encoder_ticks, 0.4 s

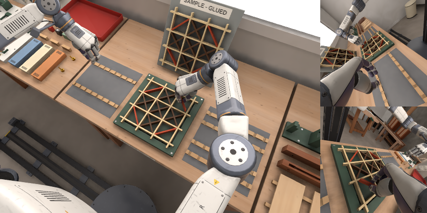R joints 85 10 -99 37 138 -91 -104, 606 -51 52, -8 9 -99, -61 78 12, 0, tips 15 39 124, 17 55 126, 6 44 65, -10 41 58, -21 38 54. L joints 90 62 -87 76 125 -83 -76, 550 349 138, 0 0 -100, -2 100 0, 17, tips 15 -31 124, 24 -62 125, 6 -62 125, -10 -40 66, -21 -39 59. Torso joints 655. Camera 262 -197 740, 36 27 -89, 52 -85 -5
3021,2166,923,2474,3616,1012,861,0,15,39,124,17,55,126,6,44,65,-10,41,58,-21,38,54,3076,2749,1058,2914,3474,1099,1187,17,15,-31,124,24,-62,125,6,-62,125,-10,-40,66,-21,-39,59,655

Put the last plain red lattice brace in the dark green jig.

3024,2217,933,2566,3606,1077,868,0,16,50,120,18,44,122,6,43,65,-10,42,57,-20,39,54,3076,2749,1058,2913,3475,1099,1186,16,15,-31,124,24,-63,125,6,-62,125,-10,-40,66,-21,-39,59,655
